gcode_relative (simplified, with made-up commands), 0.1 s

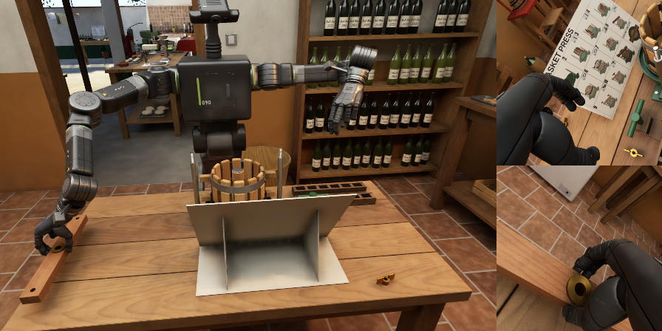R 559 -480 61, 0 0 -100, 3 -100 0, 37, tips 15 20 124, 25 72 125, 7 72 125, -10 42 57, -22 41 51. L 408 387 344, 0 0 -100, -77 64 0, 58, tips 15 -10 124, 24 -83 126, 7 -83 125, -10 -40 66, -21 -39 60. Base. Camera 1272 27 664, -89 7 -45, 9 100 -2

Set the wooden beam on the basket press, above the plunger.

T1 G91 G1 X-6.1 Y14.9 Z9.6 A0.0 B0.0 C2.3 S22.3
T2 G91 G1 X0.0 Y0.0 Z0.0 A0.0 B0.0 C0.0 S58.0
